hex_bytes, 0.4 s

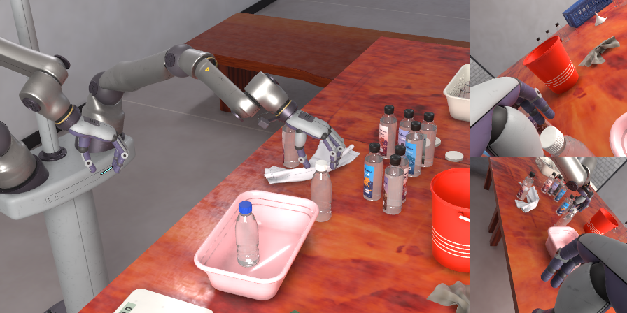R -372 834 1454, -2 100 -2, 97 2 26, 40, tips 16 23 137, 25 79 138, 5 80 138, -14 80 134. L 174 920 1560, 18 98 -7, -91 20 36, 59, tips 17 -16 137, 26 -90 138, 5 -92 138, -15 -91 134. Camera 1096, -3 49 87, 100 6 0

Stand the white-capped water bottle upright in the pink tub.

800800800800800800A058008008008008008008008008008008008007F880383C80080080072D8008188027FB80A8018008127FB802815800
